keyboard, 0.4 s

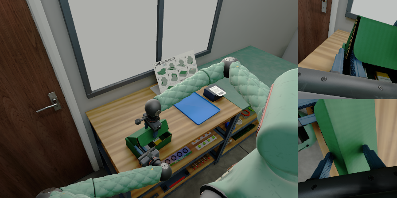R 8 868 695, -6 99 8, -61 -10 79, 69. L -63 914 621, -64 9 77, 77 -2 64, 16. Base. Camera 1022, 0 66 75, 100 0 0

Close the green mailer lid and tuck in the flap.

R> x1 L> d7 r7 s36 k1 e4 l3
